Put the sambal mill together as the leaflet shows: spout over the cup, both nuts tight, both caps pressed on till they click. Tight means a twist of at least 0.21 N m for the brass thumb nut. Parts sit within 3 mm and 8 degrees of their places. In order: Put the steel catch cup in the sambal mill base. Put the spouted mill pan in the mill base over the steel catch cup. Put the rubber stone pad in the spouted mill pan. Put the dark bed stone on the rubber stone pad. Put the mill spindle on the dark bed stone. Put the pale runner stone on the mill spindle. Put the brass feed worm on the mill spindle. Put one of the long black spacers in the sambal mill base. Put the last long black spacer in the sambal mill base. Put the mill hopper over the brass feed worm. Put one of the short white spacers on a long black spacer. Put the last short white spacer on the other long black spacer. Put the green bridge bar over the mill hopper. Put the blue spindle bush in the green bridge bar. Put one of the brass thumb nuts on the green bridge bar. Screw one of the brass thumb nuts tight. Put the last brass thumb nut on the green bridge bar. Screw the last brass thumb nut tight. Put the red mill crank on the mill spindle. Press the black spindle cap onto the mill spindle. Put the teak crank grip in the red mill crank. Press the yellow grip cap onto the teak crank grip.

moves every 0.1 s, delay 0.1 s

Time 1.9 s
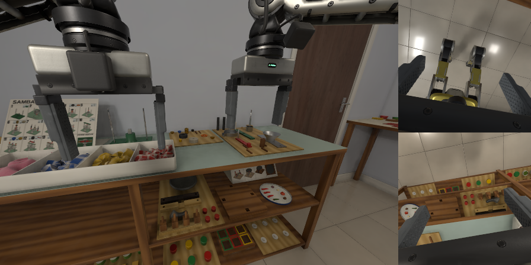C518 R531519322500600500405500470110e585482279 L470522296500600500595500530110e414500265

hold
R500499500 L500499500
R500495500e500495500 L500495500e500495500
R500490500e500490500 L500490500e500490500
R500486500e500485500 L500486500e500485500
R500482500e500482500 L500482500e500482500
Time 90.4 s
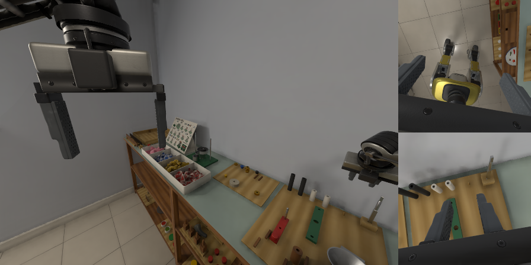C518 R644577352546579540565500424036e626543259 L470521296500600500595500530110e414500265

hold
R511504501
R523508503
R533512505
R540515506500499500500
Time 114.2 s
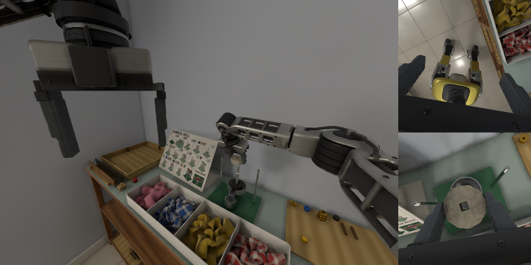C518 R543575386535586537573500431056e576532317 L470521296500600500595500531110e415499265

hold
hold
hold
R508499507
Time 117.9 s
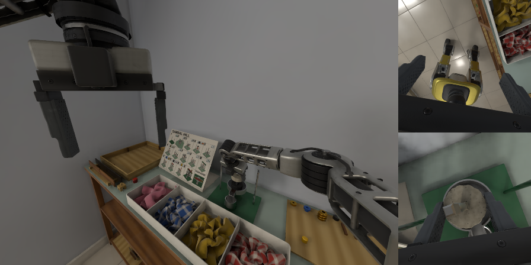C518 R548605394535587536573499432056e573546318 L470521296500600500595500531110e415499265

R500511500
R500508500
R500504500
hold
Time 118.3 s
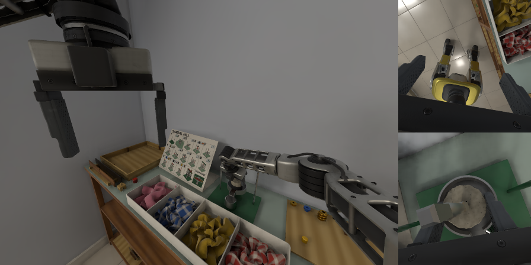C518 R548611394535587536573499432056e572548318 L470521296500600500595500531110e415499265

hold
R500501500500500500520
hold
hold
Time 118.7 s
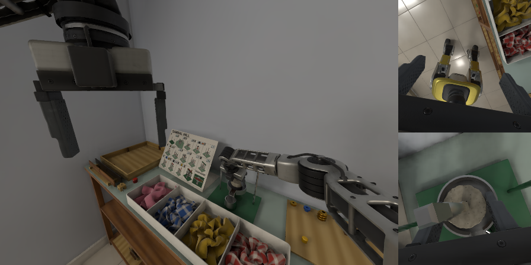C518 R548612394534586537573500432074e572549318 L470521296500600500595500530110e415499265

hold
hold
R500491500
R500479500
R500465500
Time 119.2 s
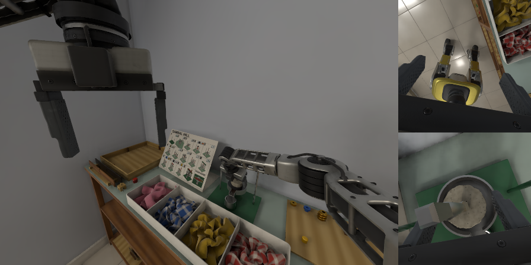C518 R548610394535586537573500432076e572548318 L470521296500600500595500531110e415499265

R500456500
R500449500
R500447499
R500446499e500474498
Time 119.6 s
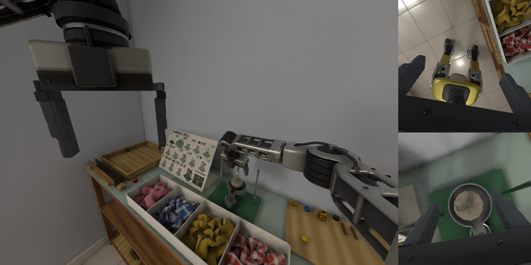C518 R548592394534586537573500432076e574540318 L470521296500600500595500531110e415499265

R501446500500499500472e498473498
R513464496
R531490489
R545507485
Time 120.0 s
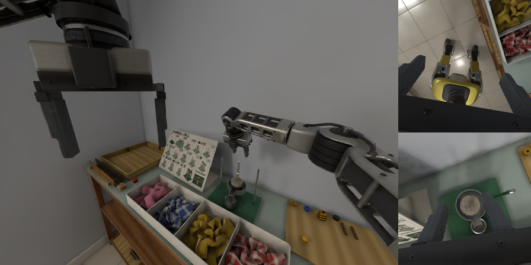C518 R550570393534586537574500433048e576530317 L470521296500600500595500531110e415499265

R550513484
R549516483
R548518482500499500500
R547522482
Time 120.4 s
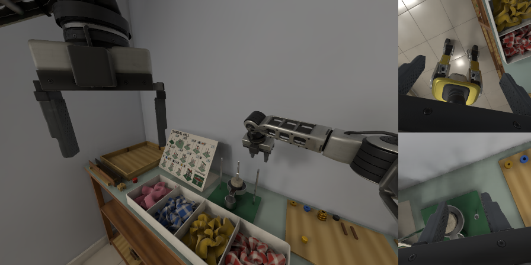C518 R571575386534586537574500433048e594533308 L470521296500600500595500530110e415499265

R545525484
R543528485
R542529484
R543529484
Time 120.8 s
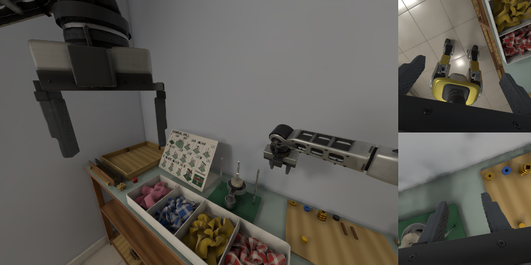C518 R591586379534586538574500433048e609538296 L470521296500600500595500530110e415499265

R543529485500499500500
R543529485
R543529485
R542528485
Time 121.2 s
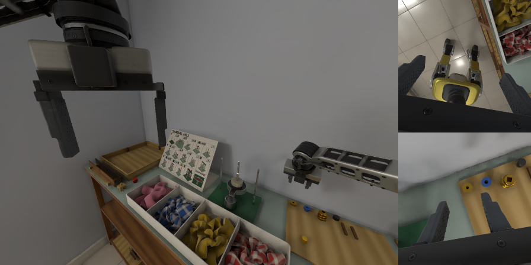C518 R610599373533586538575500434048e617542285 L470521296500600500595500531110e415499265

R541527485
R536523487
R528518490
R519513493500499500500
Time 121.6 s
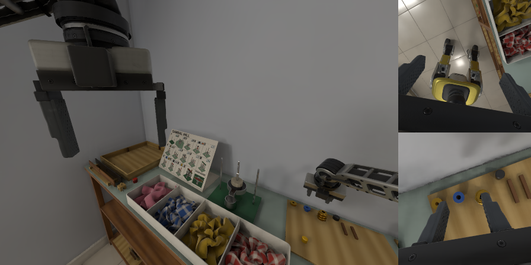C518 R628611366533586538575500434048e621543277 L470521296500600500595500530110e414499265

R514509494
R508505497
hold
hold
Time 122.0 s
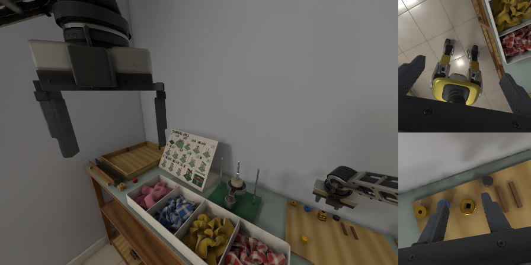C518 R635615364533586538576500435048e622543275 L470521296500600500595500531110e415499265

R499500500
hold
R500503500500500500495
R499512500
R498521500500501501500
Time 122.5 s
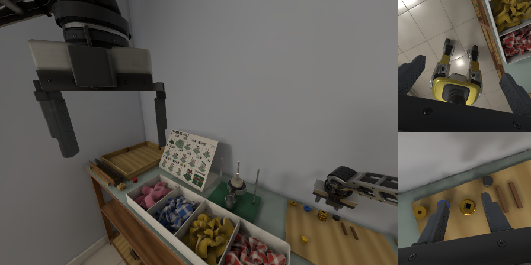C518 R635616364533586538576500435044e622543275 L470521296500600500595500531110e415499265

R498524500
R500522499
R500517500
R500513500
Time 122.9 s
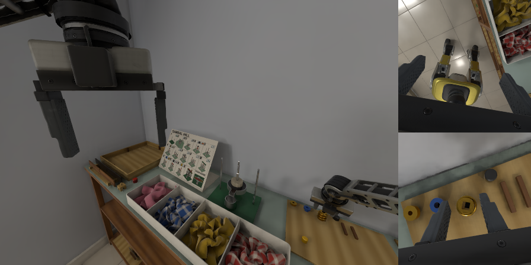C518 R634625364532587538575501434043e620545279 L470521296500600500595500530110e415499265

R499510500
R500506500
hold
hold
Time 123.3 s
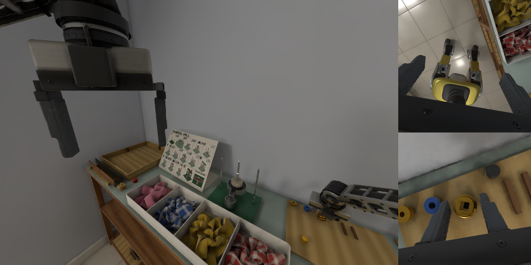C518 R634630364532587538575501434043e619546281 L470521296500600500595500530110e415499265

R500500500500500500460
R500500500500500500460
R500500500500500500468
hold
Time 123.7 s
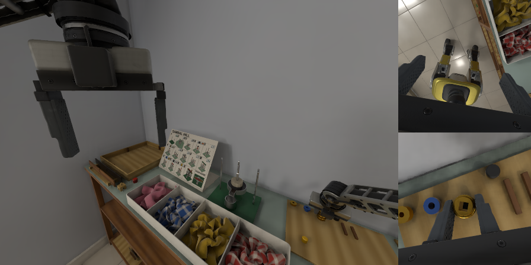C518 R634630364533587538575501434030e619546281 L470521296500600500595500530110e415499265

hold
R500492499
R500480499
R493469502500498500500
R481464505500495500500
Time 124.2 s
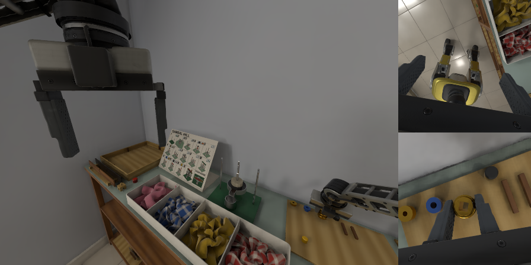C518 R634626364533587538575501434030e620545279 L470521296500600500595500531110e414499265

R472463508500494500500
R465464510500493500500
R461466510500493500500
R460468510500493500500
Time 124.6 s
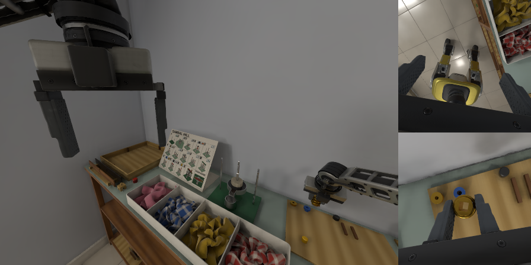C518 R623610367529587540581501441030e621543276 L470521296500600500595500531110e415499265

R461468510500494500500
R461467511500494500500e493493514 Le500500500
R460467511500493500500
R460466510500493500500
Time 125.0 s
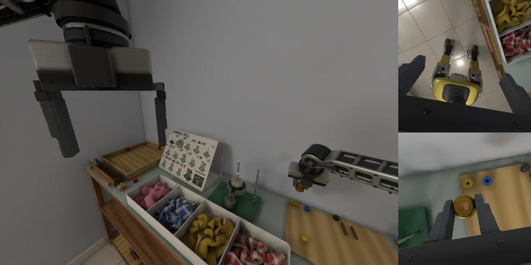C518 R605596371525587543586500449030e619541281 L470521296500600500595500530110e415499265

R461468509499493500500
R461468510500493500500
R461469510500494500500
R459470510500494500500
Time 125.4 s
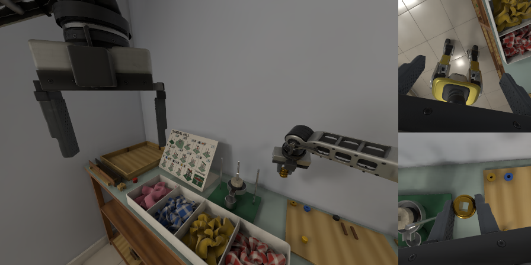C518 R588581375520587545591500459030e614538289 L470521296500600500595500530110e415499265

R456478512500493500500
R452490512500493500500
R451498513501494500500
R453502512501494500500
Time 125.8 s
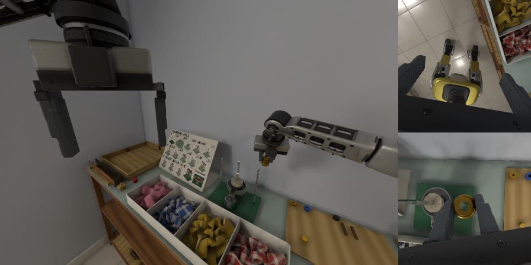C518 R568572380516587547595500468030e605534299 L470521296500600500595500531110e415499265

R460502510500494501500e478493517
R469500507500495501500e482494513
R478499505
R484500503500498500500
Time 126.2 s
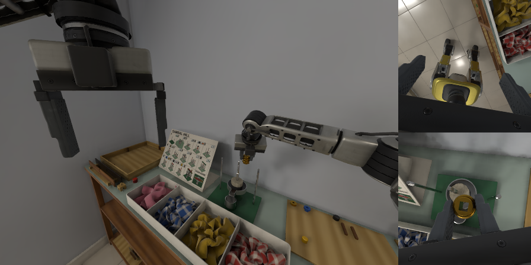C518 R550572384511587548597501476030e595532307 L470521296500600500595500530110e415499265

R490500502
hold
hold
hold
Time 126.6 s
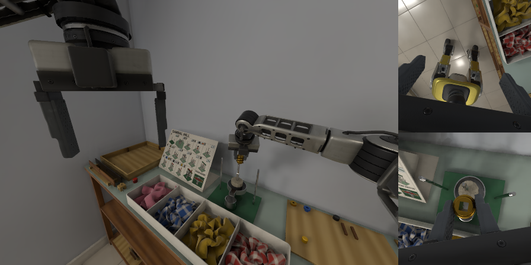C518 R545572385511587548598500478030e592532309 L470521296500600500595500530110e415499265

hold
R503499510
R505499519
R504500520
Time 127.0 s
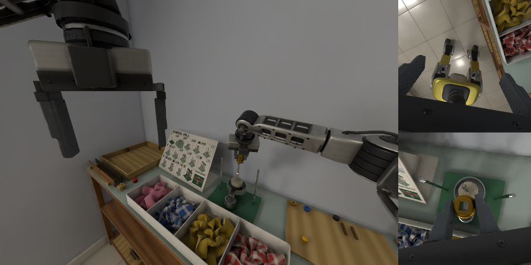C518 R546572387511587548597500478030e591532310 L470521296500600500595500530110e415499265

R503501517
R502503510
R501506505
R500506502
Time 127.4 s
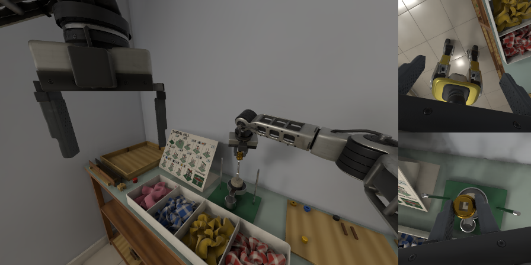C518 R547573394510587548598501478030e587533312 L470521296500600500595500531110e415499265

R500505500
R500504499
R500503500
R500504500
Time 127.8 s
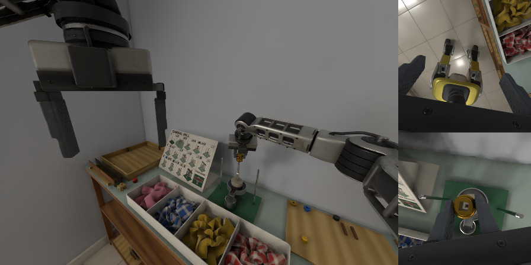C518 R547576394510587548598501478030e587534312 L470521296500600500595500531110e415499265

R500504499
R500503499
hold
hold
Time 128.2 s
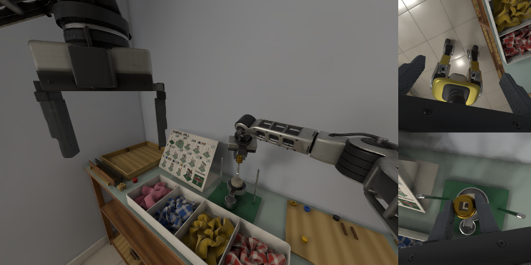C518 R547577394510587548598501478030e587535312 L470521296500600500595500531110e415499265

hold
R500504500
R500509500
R501509500
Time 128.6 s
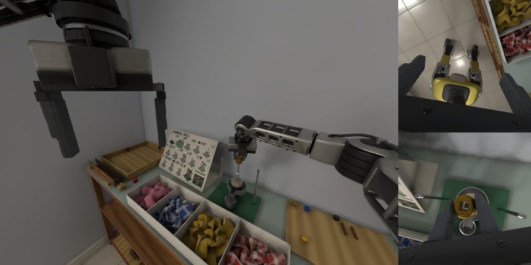C518 R547579394510587548598500478030e587535312 L470521296500600500595500530110e415499265

R500507500
R500506500
R500505500
hold
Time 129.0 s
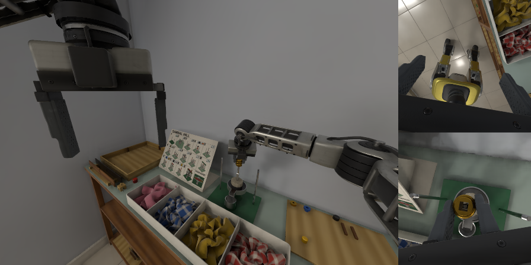C518 R547582394510587548598501478030e588536312 L470521296500600500595500530110e415499265

hold
hold
hold
R500508500
R500517500
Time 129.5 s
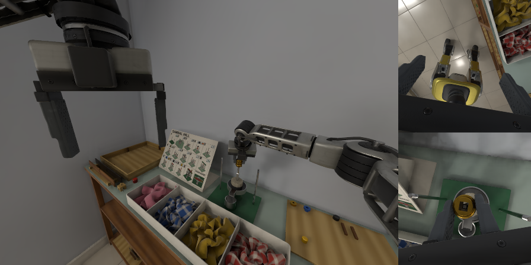C518 R547583395510587548598501478030e588537312 L470521296500600500595500531110e415499265

R500524499
R500528499
R500528500
R500524500
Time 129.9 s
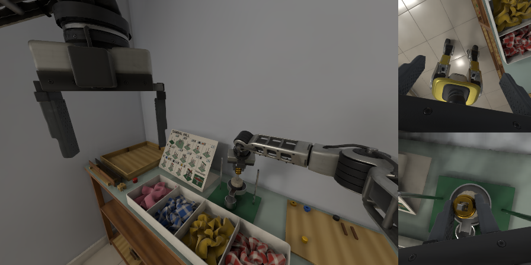C518 R548594394511587548598500478030e588541312 L470521296500600500595500530110e415499265

R500518499
R499513499
R499509500
R500506500
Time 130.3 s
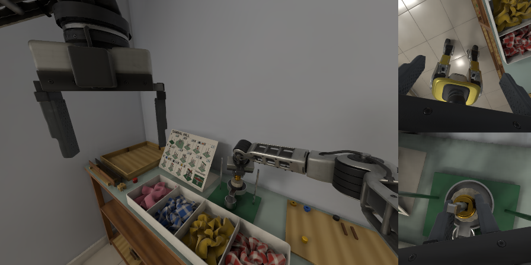C518 R547602394511587548598500478030e587544313 L470521296500600500595500530110e415499265

R500504500
hold
hold
hold
R500501500500500500518
